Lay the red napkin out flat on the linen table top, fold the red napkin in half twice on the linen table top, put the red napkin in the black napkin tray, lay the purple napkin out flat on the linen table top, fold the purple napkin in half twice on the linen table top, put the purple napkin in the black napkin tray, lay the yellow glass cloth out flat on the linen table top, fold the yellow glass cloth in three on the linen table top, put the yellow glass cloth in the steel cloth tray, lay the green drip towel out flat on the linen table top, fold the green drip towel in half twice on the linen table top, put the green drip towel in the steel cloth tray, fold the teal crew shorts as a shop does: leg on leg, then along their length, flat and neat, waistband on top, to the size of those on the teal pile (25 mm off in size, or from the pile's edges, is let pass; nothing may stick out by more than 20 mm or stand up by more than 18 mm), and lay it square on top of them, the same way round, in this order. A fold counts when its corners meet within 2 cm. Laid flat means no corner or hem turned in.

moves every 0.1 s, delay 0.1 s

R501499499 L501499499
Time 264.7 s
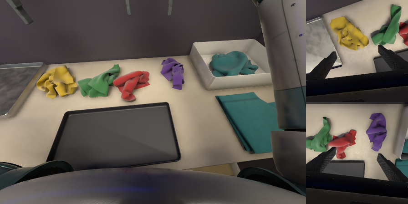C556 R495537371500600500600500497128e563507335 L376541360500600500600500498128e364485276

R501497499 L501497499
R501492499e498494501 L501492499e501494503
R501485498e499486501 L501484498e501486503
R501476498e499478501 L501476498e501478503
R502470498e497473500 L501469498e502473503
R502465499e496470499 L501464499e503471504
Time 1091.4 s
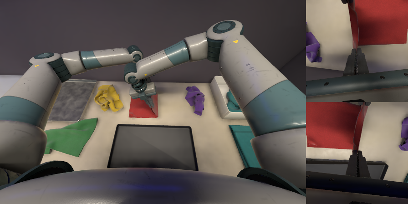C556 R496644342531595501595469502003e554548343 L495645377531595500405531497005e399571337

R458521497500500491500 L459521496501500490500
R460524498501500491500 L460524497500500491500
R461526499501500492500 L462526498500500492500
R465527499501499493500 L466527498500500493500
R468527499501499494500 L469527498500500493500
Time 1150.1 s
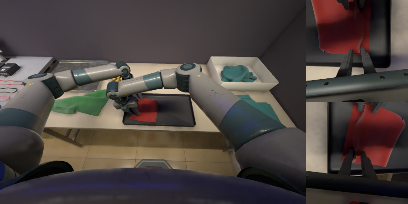C556 R471665339525597504597475496024e537580337 L474665371525597494403525502024e388584327

R499485499501500510500 L498484498500500510500
R505487498500499512496 L505486498500500512489
R513490499500499512500 L511490498500501512500
R515493499500500510500 L514493499501501510500
R511496499 L511496499
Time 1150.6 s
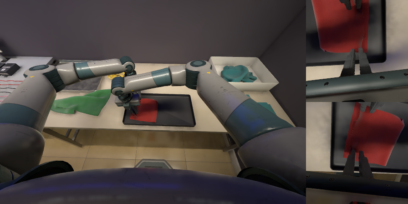C556 R471660339512599505599488497012e547579339 L474660371512599495401513502012e394579332

L506497499500500503500
hold
R501499499
hold
hold
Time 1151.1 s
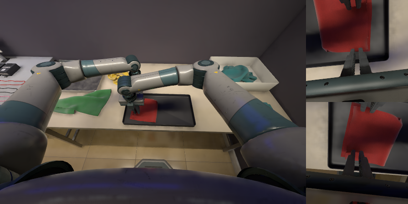C556 R473659339507600505600493497012e552579340 L476659371507600495400507503012e398578334

hold
hold
R501499499 L501499498
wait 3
R505501492498500503496 L507501497502500503496
R508504486496500505488 L511504495504500505488
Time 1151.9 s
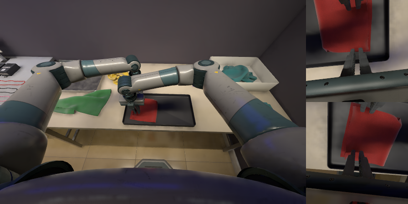C556 R473659339507600505600493497012e552579340 L477659371507600495400507503012e398578334

R510510485496500506500 L514510495505500506500
R508515489497500506500 L511515496505500505500
R502517494 L504518498
R494516498 L495516499
R487511500 L487511500
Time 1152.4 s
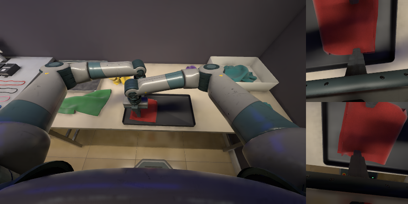C556 R476664335500600501600500497000e559584338 L480663369501600500400501503000e403580336

R482507500 L482506500
R482503499 L482503500
R483501499 L484501500
R486500499 L486501500
R487501500 L487501500
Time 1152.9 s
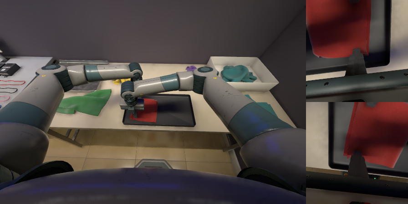C556 R470667336500600500600500497000e554586338 L474667370501600500400501503000e399581334

R488503500 L488503499
R489506500 L490505499
R491506499 L491506499
R494504499 L493504499
L496502499
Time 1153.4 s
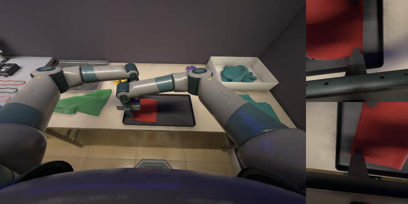C556 R465669336500600500600500497000e548587337 L469668370501600500400501503000e395581332

R498501499
hold
hold
hold
R501496499 L500496499
R501492499 L500491499
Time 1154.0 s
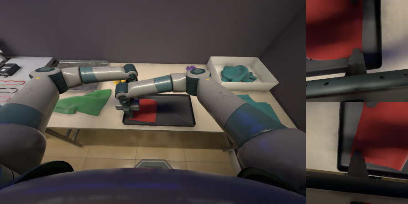C556 R463669336500600501600500497000e547587337 L468669370501600500400501503000e394582332

R502485499 L503483499
R505480498 L508477499
R512479497 L521475498e515487511
R519482496 L534477497
R522486496 L545482496
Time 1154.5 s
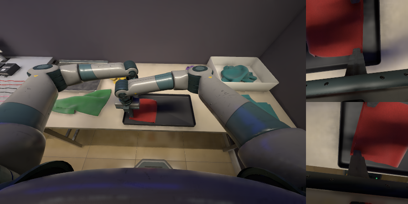C556 R465664336500600501600500497000e549584338 L470663370501600501400501503000e395579333

R523489495 L549488495
R520492494 L550494496
R517494493 L549498496
R513496493 L543502496
R509497494 L534504496
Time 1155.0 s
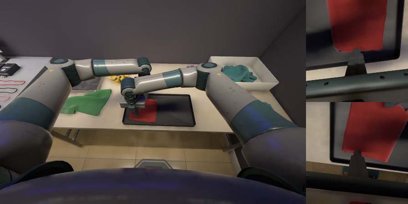C556 R473659334500600501600500497000e557581339 L489658369500600500400500503000e410577339

R505498496 L521503497
hold
hold
hold
hold
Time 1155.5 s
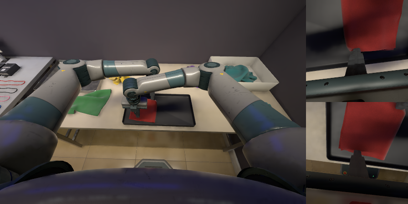C556 R475659333500600501600500497000e559581339 L497660368500600500400500503000e418579340

hold
hold
L500499499
hold
R500500499
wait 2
R500499499 L502503498500500501514
L505507497500500501507
L507512497
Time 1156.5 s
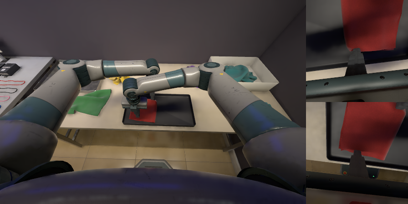C556 R475659333500600501600500497000e559581339 L498660368500600500400500503009e418579340

L508515497500500500500
L507516497
L506516498
L503513499
L502511499
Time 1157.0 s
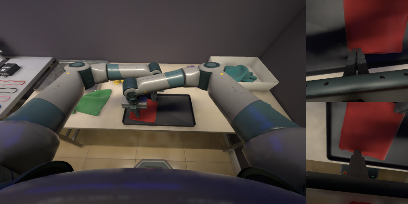C556 R475659333500600501600500497000e558581339 L500666367500600500400500503004e421583340

hold
hold
hold
hold
R503497499500500500514 L500495499
R506495499500500500522 L500489499500500500511
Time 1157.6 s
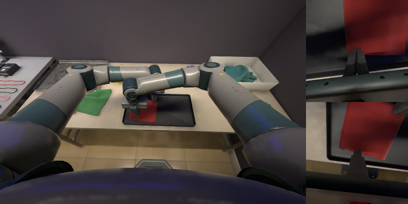C556 R475659333500600501600500497000e558581339 L501669367500600500400500503004e422585340

R513488499 L499477500
R520482499500500500540 L497466500500500500524e494480505
R529472501 L490457500
R535465502500500500540 L483451501500500500512
R540460503499500500527 L477450501
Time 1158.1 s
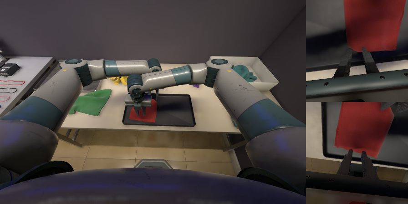C556 R482652333500600501600500497040e564578340 L499657367500600500400500503044e420579341

R540460503499500500520 L474451501500500500506
R535465502 L477459501
R527472501 L481468501
R517482500500500499500 L488480500
hold
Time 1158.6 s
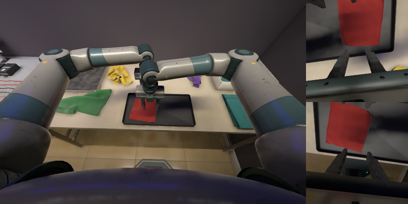C556 R496638334499600500600501497060e580568340 L489640368501600501400501503050e409569341

hold
hold
hold
hold
B502500500
B508498500
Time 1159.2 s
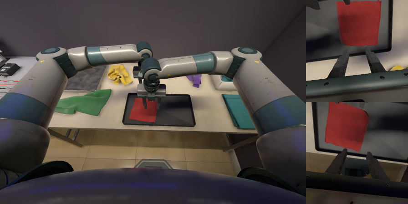C556 R497637334500600500600500497060e581566340 L489639368500600500400500503050e408567340

B516496500
B524494500
L502501502 B532492500
B539491500
B544490500
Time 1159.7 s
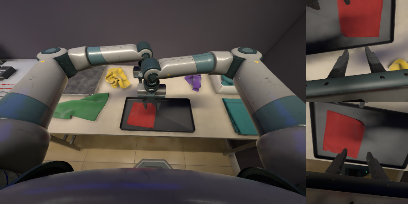C556 R497637335500600500600500497060e581566339 L489639369500600500400500503050e408567339

B547489500
B549488500
B550488500
B550488500
B548488500
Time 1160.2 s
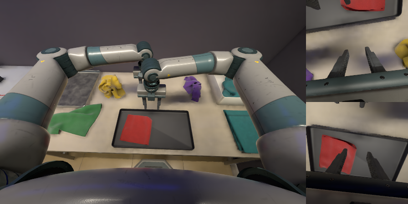C556 R497637334500600500600500497060e581566337 L489639368500600500400500503050e408567338

B544489500
B539491500
B532492500
B525494500
B517496500
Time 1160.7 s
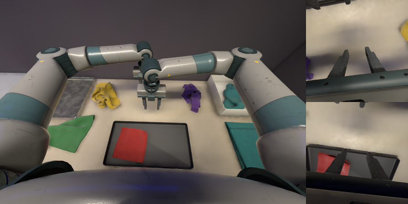C556 R497637334500600500600500497060e581566338 L489639368500600500400500503050e408567338

B509498500
hold
hold
hold
hold
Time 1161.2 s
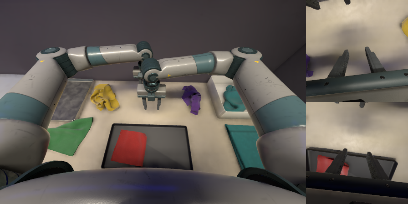C556 R497637334500600500600500497060e581566340 L489639368500600501400500503050e408567341

hold
hold
hold
hold
R507497499500500500505 L498496497500496500500
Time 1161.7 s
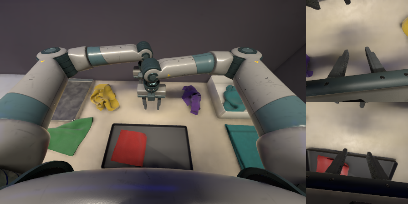C556 R497637334500600500600500497060e581566340 L489639368500600500400500503050e408567340

R515495500501500500507 L496493496500492500505
R525493501 L493488494500486500500
R533491502501500500512 L491485492500481500500
R538489503501500500500 L490483490500479500500
R539489503501500500516 L490483489500477500500
